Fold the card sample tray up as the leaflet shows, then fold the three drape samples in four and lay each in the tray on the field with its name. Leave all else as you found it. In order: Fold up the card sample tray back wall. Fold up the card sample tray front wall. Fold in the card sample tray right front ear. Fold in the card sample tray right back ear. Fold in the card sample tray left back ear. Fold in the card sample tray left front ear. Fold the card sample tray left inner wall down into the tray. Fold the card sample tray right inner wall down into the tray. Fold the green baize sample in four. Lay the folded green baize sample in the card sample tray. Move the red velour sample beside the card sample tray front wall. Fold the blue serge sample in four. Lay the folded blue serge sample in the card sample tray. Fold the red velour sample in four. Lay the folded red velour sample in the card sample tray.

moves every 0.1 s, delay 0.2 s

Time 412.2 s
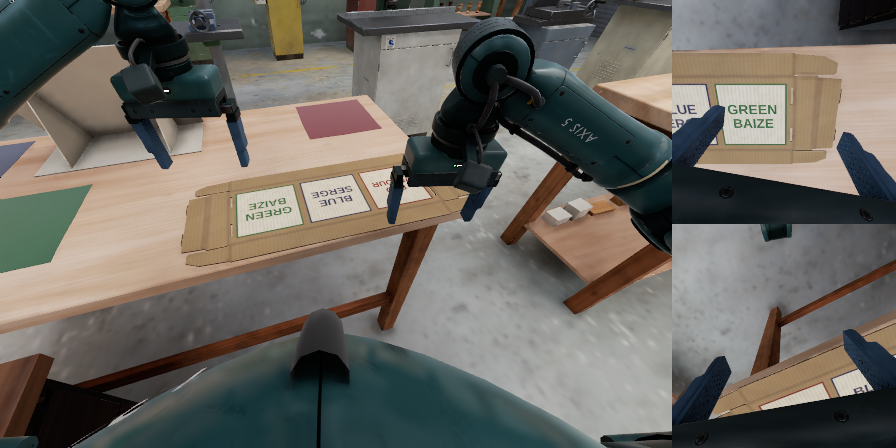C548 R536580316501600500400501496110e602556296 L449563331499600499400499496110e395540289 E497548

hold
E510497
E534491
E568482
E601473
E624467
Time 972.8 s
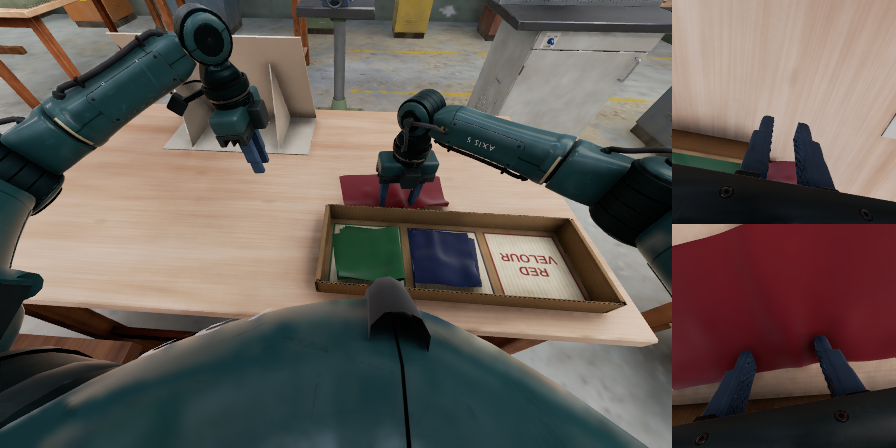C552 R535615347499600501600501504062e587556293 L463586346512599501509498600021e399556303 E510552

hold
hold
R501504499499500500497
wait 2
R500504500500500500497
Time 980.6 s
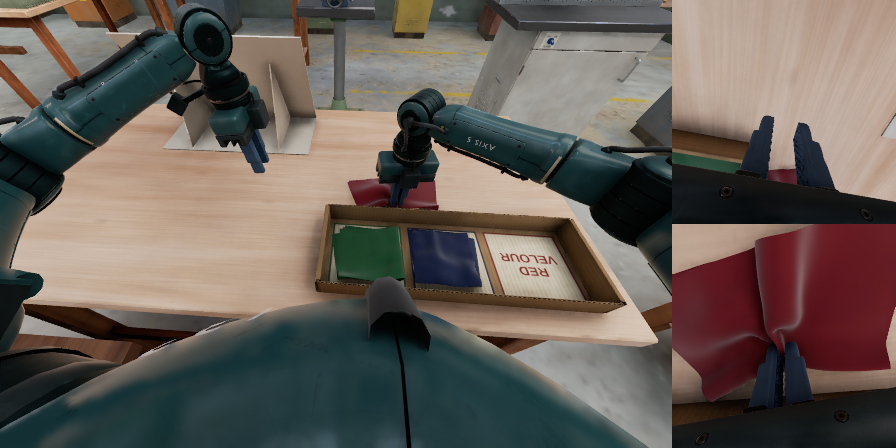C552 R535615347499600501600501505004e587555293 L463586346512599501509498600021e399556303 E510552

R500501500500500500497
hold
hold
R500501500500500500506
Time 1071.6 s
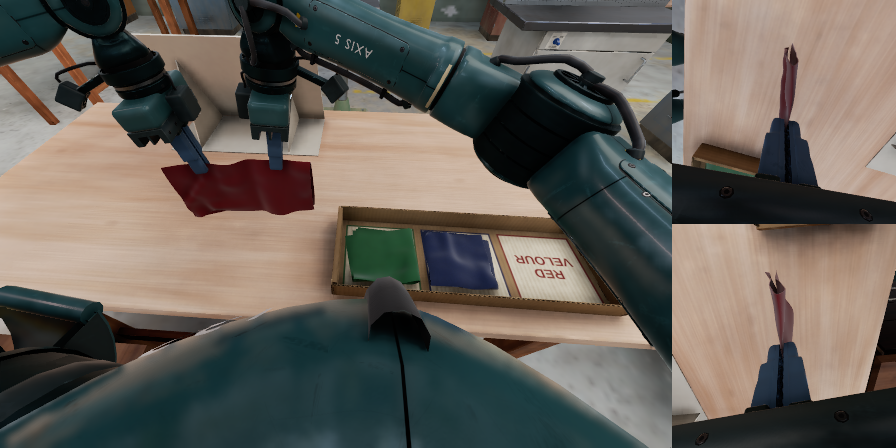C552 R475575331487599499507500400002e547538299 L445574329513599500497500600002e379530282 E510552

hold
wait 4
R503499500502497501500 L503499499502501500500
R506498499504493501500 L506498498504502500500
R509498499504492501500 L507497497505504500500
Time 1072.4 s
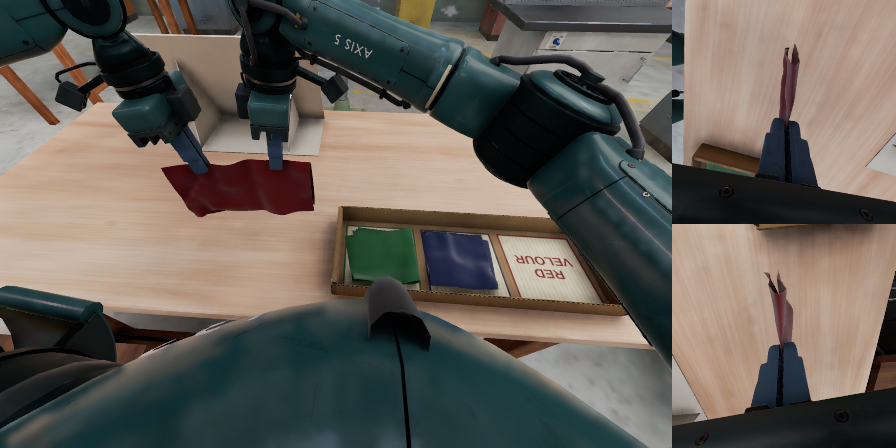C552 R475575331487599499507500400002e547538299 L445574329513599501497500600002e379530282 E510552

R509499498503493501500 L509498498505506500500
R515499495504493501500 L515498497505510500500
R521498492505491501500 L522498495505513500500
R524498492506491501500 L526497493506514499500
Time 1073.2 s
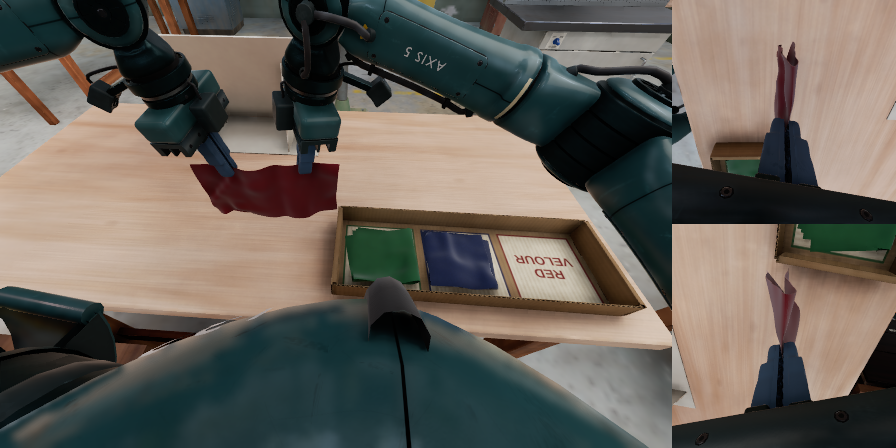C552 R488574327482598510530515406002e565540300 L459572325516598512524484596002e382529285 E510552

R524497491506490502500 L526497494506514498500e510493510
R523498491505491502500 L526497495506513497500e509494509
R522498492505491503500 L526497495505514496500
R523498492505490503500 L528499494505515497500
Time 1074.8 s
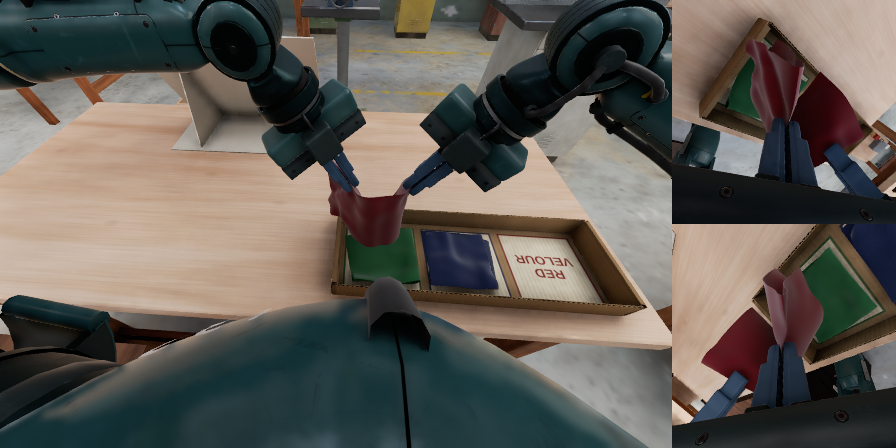C552 R529572314454587516571547448002e614552275 L507570314548587508581453535002e405526306 E510552

R517500495501490502500 L525500495500513498500
R518500495500490501500 L526500494501514498500e523501510
R518499494500490501500 L526501494501514498500
R516499494501490502500 L526501495500514498500
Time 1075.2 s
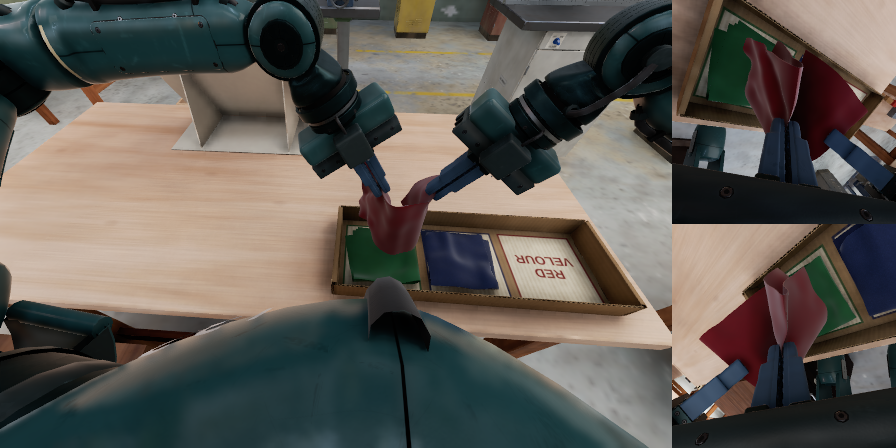C552 R536572312449586511577550460002e619554268 L518570312551586498585450518002e414528312 E510552

R515500495501490502500 L525500495500513498500
R510501496500492501500 L520499496500511499500
R504500498500494500500 L513500497500508499500
R501499499500494499500 L509500498500506499500
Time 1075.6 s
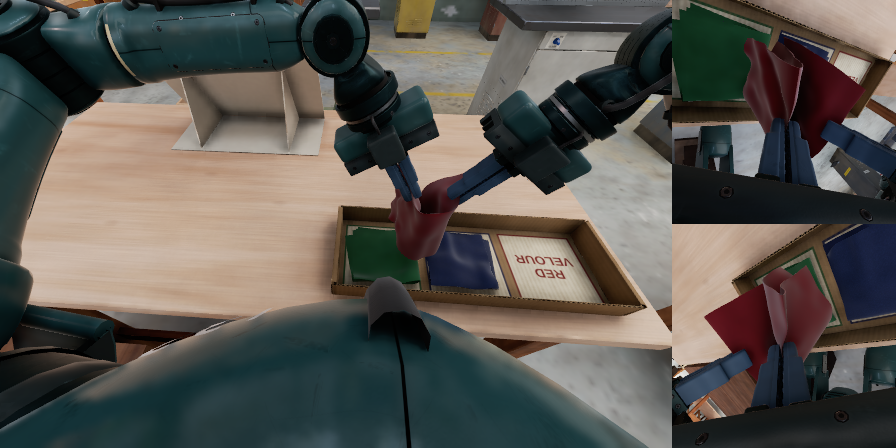C552 R542572310446584504580552471002e623555262 L529570310552585488585448500002e425530316 E510552

R501499499500494500500 L508500498500506500500
R502500499500495500500 L509500498500507500500
R502500499500495500500 L510500498500507500500
R501500499500495500500 L510500498500506500500
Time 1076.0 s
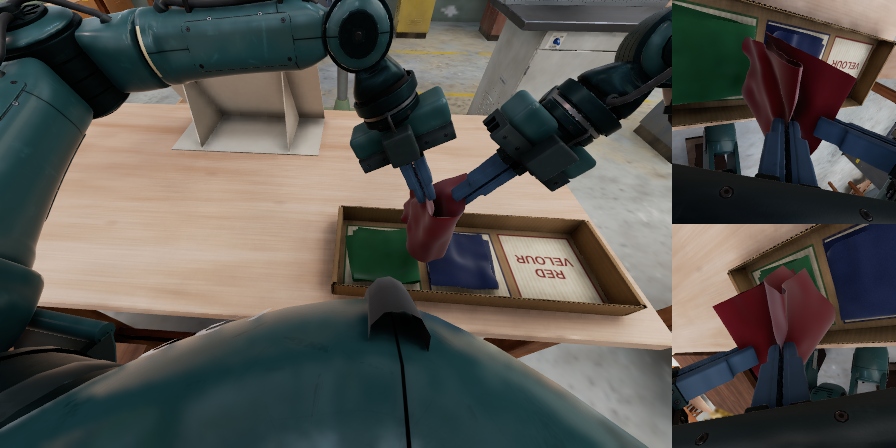C552 R543571309446584499582552478002e623555263 L533570309551584482585447492002e430531317 E510552

R501500499500495500500 L509499498500505500500
L506500498500504500500e508498501
hold
hold
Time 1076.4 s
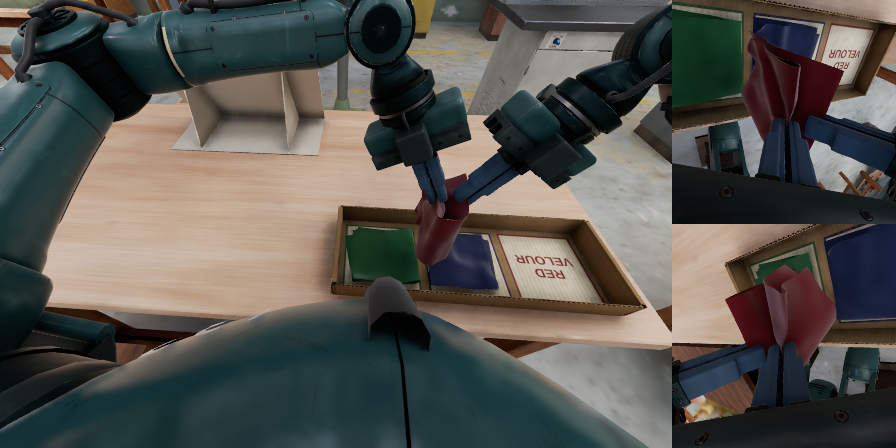C552 R544572309447585496584552484002e622555263 L537570308549584478584447485002e435532318 E510552

hold
hold
hold
hold
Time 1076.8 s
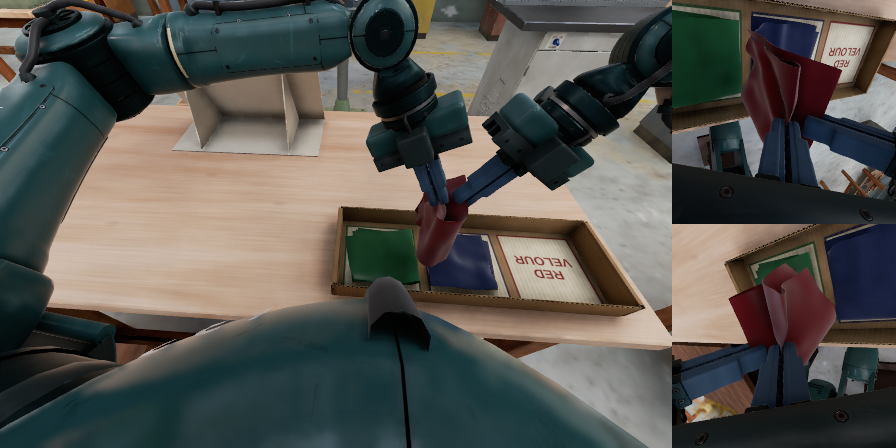C552 R544572309447585495584552484002e622556263 L537571308549584477583447484002e436532318 E510552

R501500500500499500500
hold
R500500500
hold
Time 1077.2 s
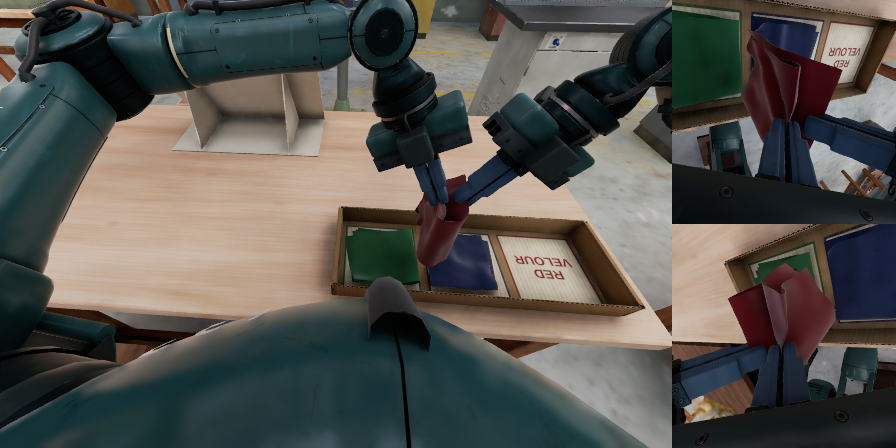C552 R544572309447585495584552484002e622556263 L537571308549584478583447484002e436532318 E510552

hold
B500498500
B500495501
B500490502
B500486503
B501481503
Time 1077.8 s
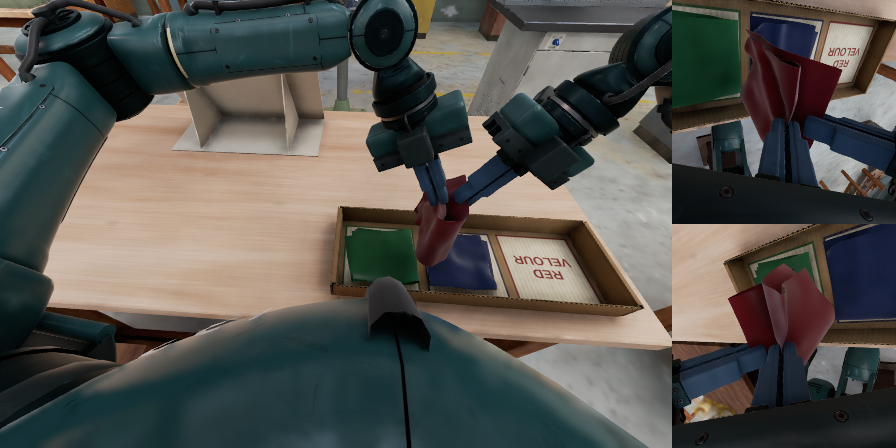C552 R544572309447585495584552484002e622556263 L537571308549584478583447484002e436532318 E510552

B501478504
B501474504
B501472505
B501468505
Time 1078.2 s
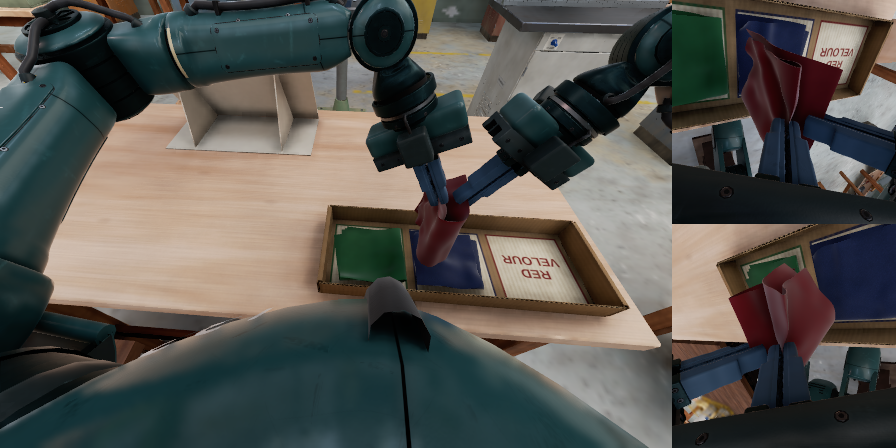C552 R544572309447585495584552484002e622556263 L537571308549584478583447484002e436532318 E510552

B501466506
B501463507
B501462507
B501461507
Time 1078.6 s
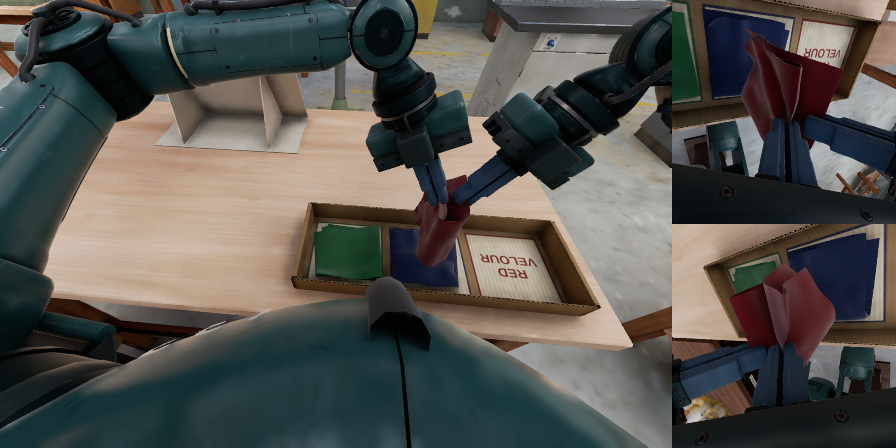C552 R544572309447585495584552484002e622556263 L537571308549584478583447484002e436532318 E510552

B501460507
B501461507
B501461507
B501462507
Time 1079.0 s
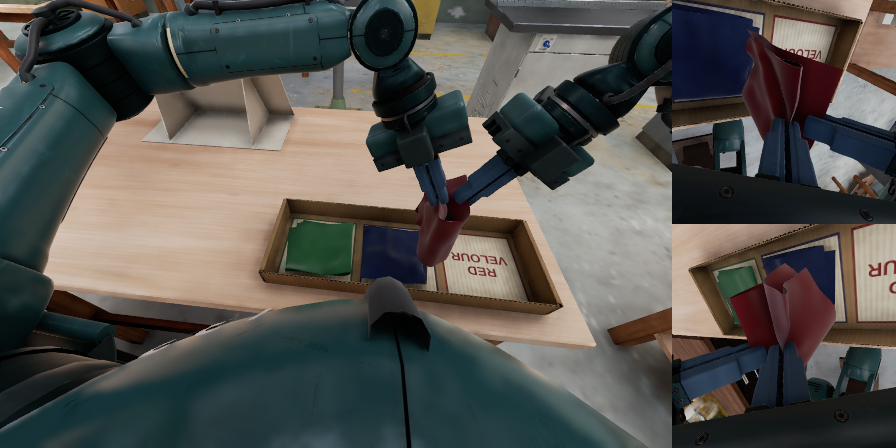C552 R544572309447585495584552484002e622556263 L537571308549584478583447484002e436532318 E510552

B501462506
B501464506
B501467506
B501469506
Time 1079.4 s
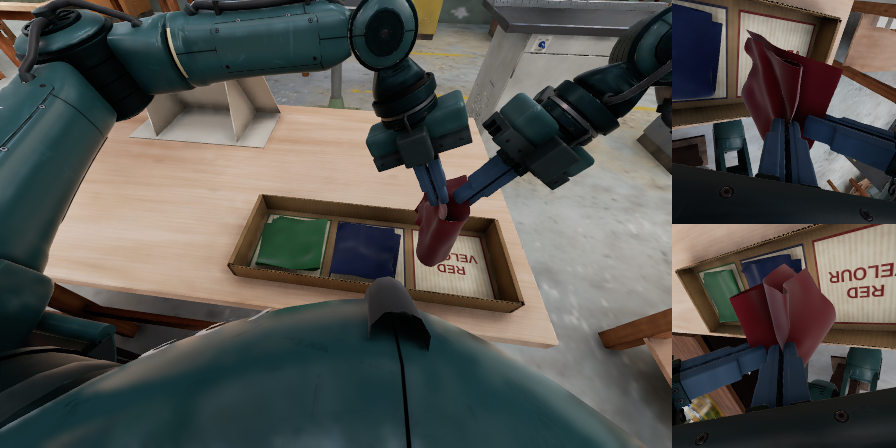C552 R544572309447585495584552484002e622556263 L537571308549584478583447484002e436532318 E510552

B501473505
B501475504
B500479503
B500483503
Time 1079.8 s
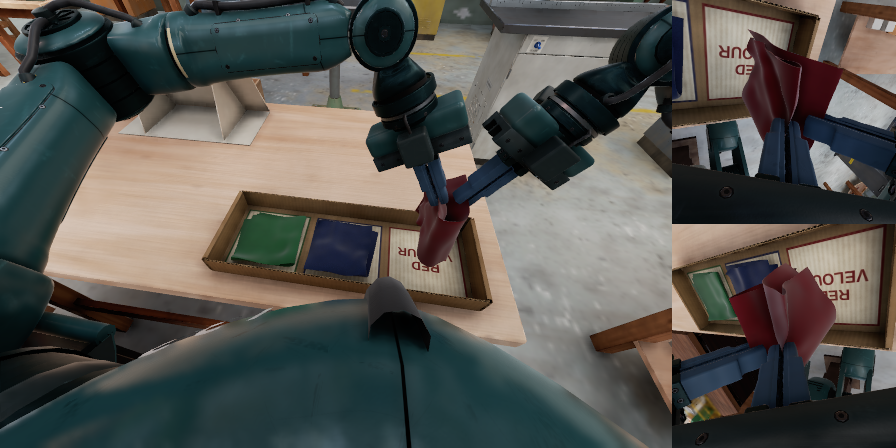C552 R544572309447585495584552484002e622556263 L537571308549584478583447484002e436532318 E510552

B500488502
B500492502
B500496501
hold
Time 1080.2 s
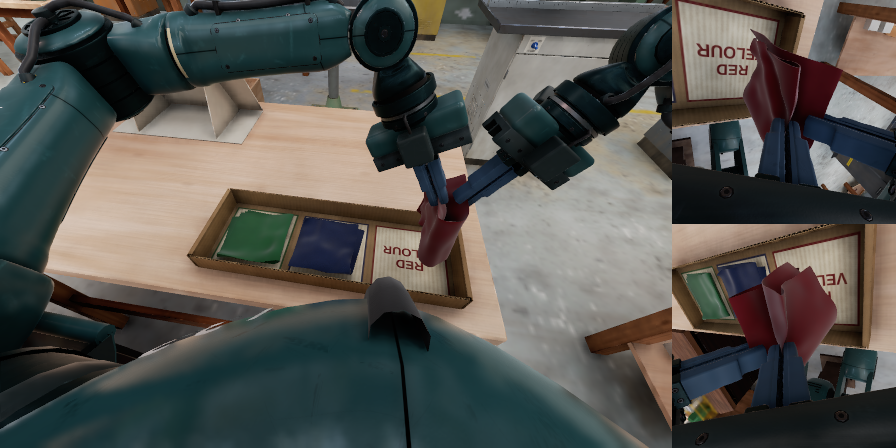C552 R544572309447584495584552485002e622556264 L537571308549584478584447484002e436532318 E510552

hold
hold
hold
hold
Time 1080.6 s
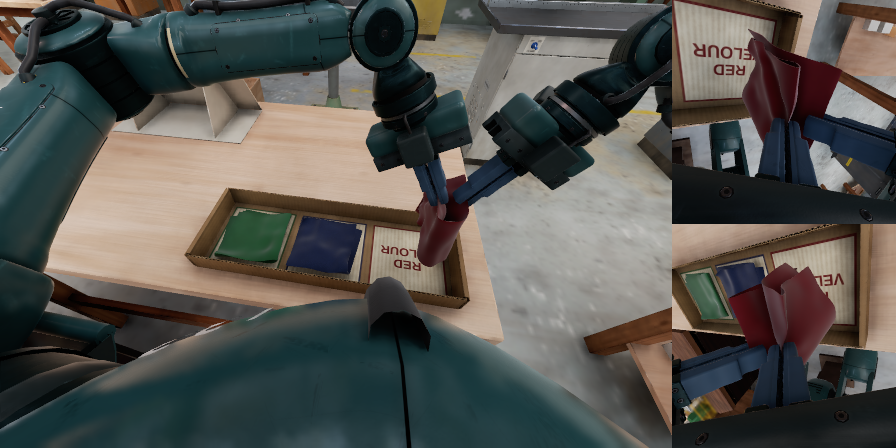C552 R544572309447585495584552484002e622556263 L537571308549584478583447484002e436532318 E510552

hold
hold
hold
hold
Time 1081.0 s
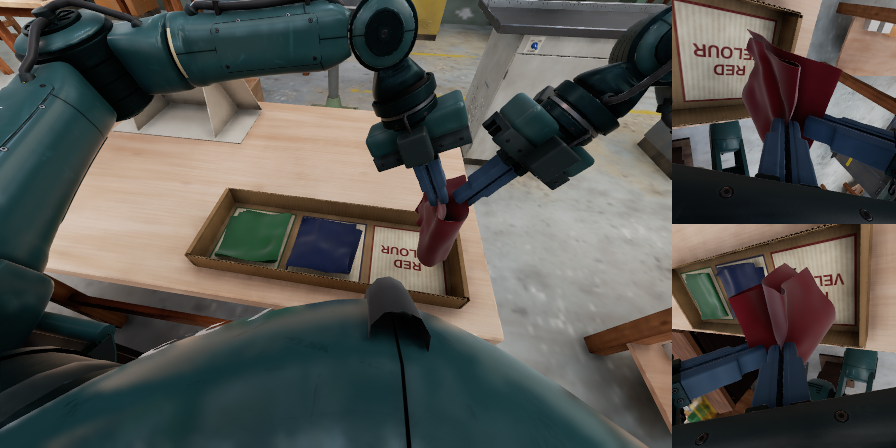C552 R544572309447585495584552484002e622556263 L537571308549584478583447484002e436532318 E510552

hold
R501500500 L501500500
R506500499 L506500500
R513500498500501500500 L512500500
R520501497 L519500498
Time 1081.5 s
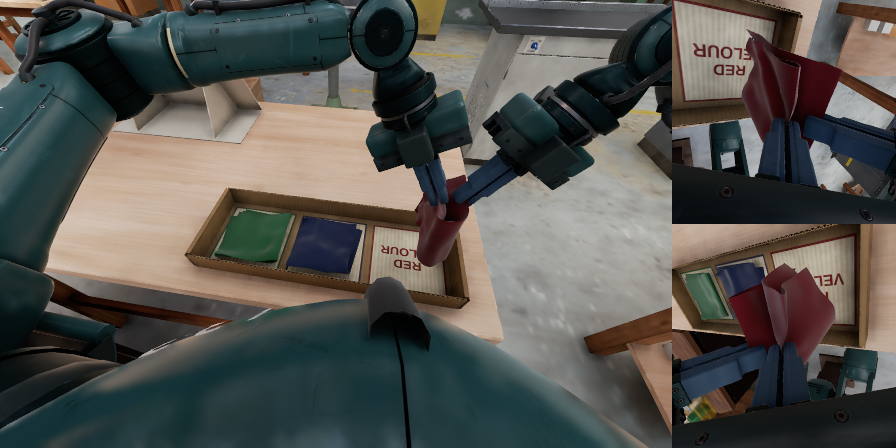C552 R544572309447585495584552485002e622556263 L537571308549584478583447484002e436532318 E510552

R525503496 L525501496
R527503496 L527503495
R526502495 L527504495
R526502495 L526504495e525497498
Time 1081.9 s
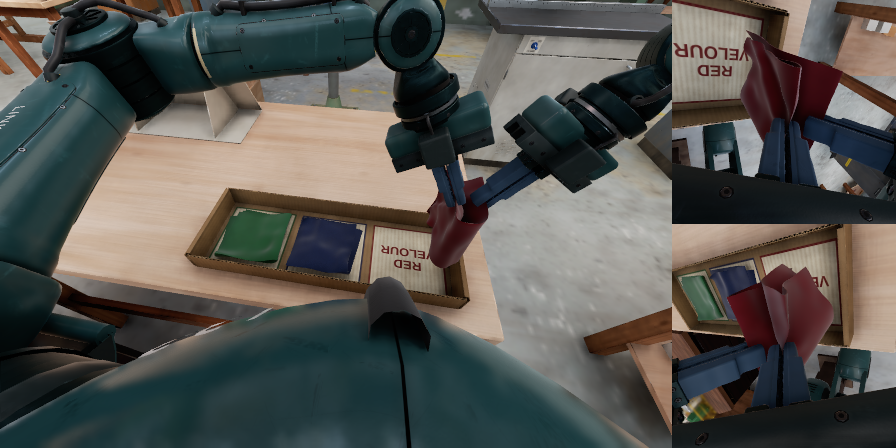C552 R551573308447585496584552484002e625555258 L544571307549584477584447484002e444533319 E510552

R526504495500500499500 L525504495501500500500
R522507495 L521505497
R517509496 L516508498
R514510497 L514510498
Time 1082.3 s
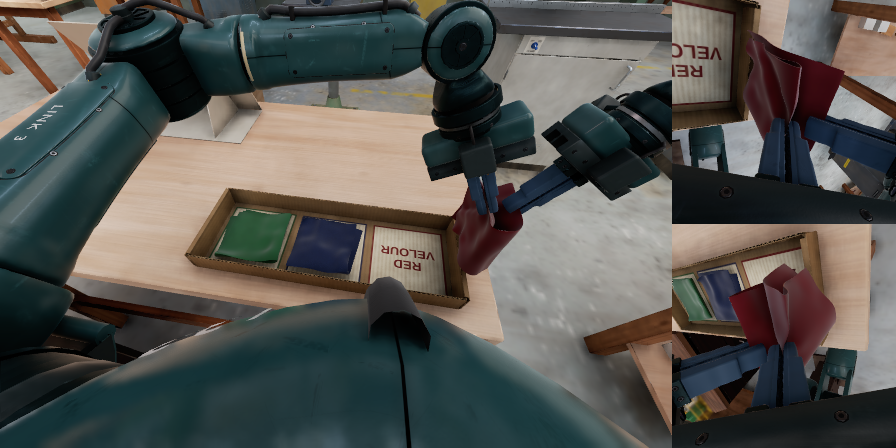C552 R562574306447585496584552484002e629554249 L555573305549584478584448484002e454532318 E510552

R512510498 L513511498
R508513498 L509513499
R503515499 L503515500
R500516500 L500516501
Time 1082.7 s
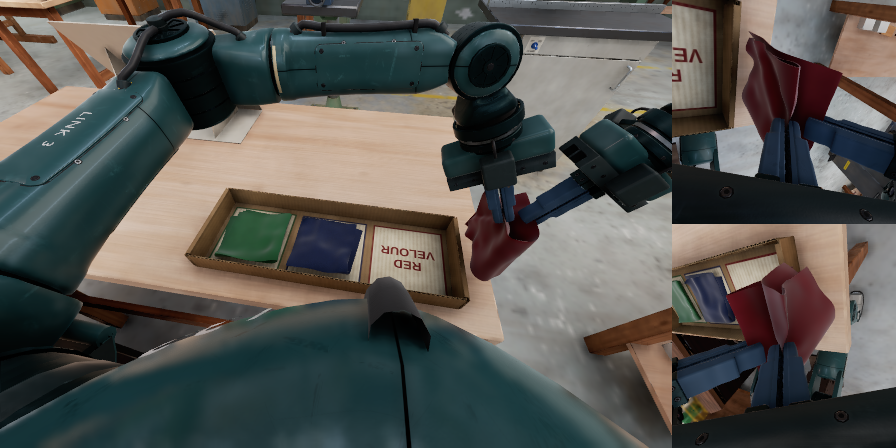C552 R569578304447585496584551484002e631554244 L562577304549585478584448484002e461534317 E510552

R499515501 L498516501
R492513502500500499500 L492514502500500498500
R484510502500500497500 L485513502499500497500e479508504
R480509503499500496500 L481512503499500497500e476506504
